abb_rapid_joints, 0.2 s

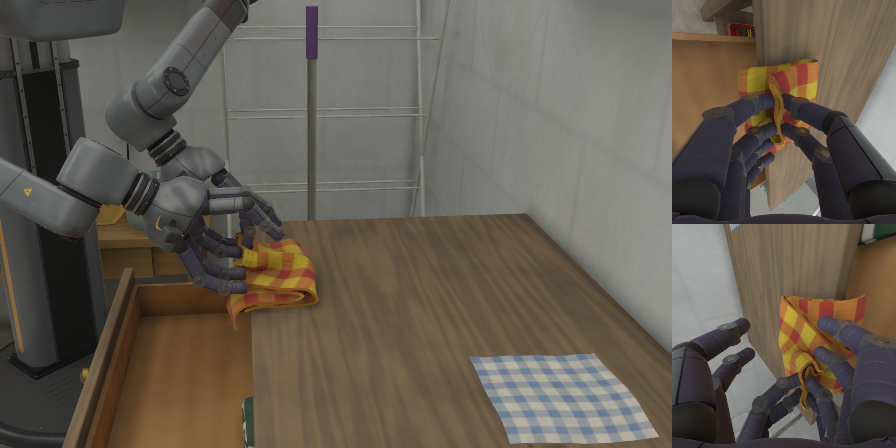R joints 36 48 -60 74 -61 26 -68, 758 -151 857, 55 63 -55, -39 -38 -84, 84, tips 22 -52 176, 22 52 175, -22 51 176, -22 -51 176. L joints 80 -6 -110 58 -126 79 120, 679 -98 842, 49 35 -80, 55 59 59, 1, tips 22 2 176, 22 -18 176, -22 -17 176, -22 4 177. Torso joints 705. Camera 1467 -866 1314, -57 73 -38, 79 62 1
T_ROB_R: MoveAbsJ [36.3,48.2,-60.1,73.8,-61.0,26.2,-68.3], vmax, fine, tool0;
T_ROB_R: g_MoveTo 84.2;
T_ROB_R: Set_thumb [21.9,-51.7,175.8];
T_ROB_R: Set_index [22.1,51.7,175.3];
T_ROB_R: Set_middle [-22.1,51.3,175.5];
T_ROB_R: Set_ring [-22.1,-51.5,175.6];
T_ROB_L: MoveAbsJ [79.8,-6.2,-109.6,57.5,-126.0,79.5,120.3], vmax, fine, tool0;
T_ROB_L: g_MoveTo 1.0;
T_ROB_L: Set_thumb [21.7,2.2,176.0];
T_ROB_L: Set_index [22.1,-18.0,176.3];
T_ROB_L: Set_middle [-22.1,-17.1,176.3];
T_ROB_L: Set_ring [-22.1,4.0,176.9];
Set_torso [704.9];

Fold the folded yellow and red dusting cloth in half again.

T_ROB_R: MoveAbsJ [36.4,48.2,-60.2,73.8,-61.0,26.2,-68.2], vmax, fine, tool0;
T_ROB_R: g_MoveTo 84.5;
T_ROB_R: Set_thumb [22.0,-51.9,175.9];
T_ROB_R: Set_index [22.1,52.0,175.3];
T_ROB_R: Set_middle [-22.1,51.7,175.5];
T_ROB_R: Set_ring [-22.1,-51.8,175.6];
T_ROB_L: MoveAbsJ [79.3,-7.4,-110.1,56.7,-126.6,80.0,120.9], vmax, fine, tool0;
T_ROB_L: g_MoveTo 0.0;
T_ROB_L: Set_thumb [21.8,-31.9,152.7];
T_ROB_L: Set_index [22.1,30.6,144.7];
T_ROB_L: Set_middle [-22.1,33.0,144.0];
T_ROB_L: Set_ring [-22.1,-43.8,139.3];
